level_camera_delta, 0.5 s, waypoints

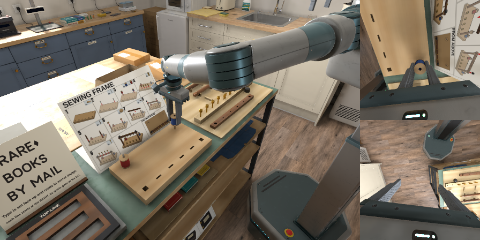R 732 248 1273, 0 100 0, -85 0 -53, 128. L -33 592 759, 0 100 0, -76 0 66, 34. Base. Camera 679, -1 62 79, 100 2 0

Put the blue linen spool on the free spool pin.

R500500500500500500500 L500529500500500500517 B500500500
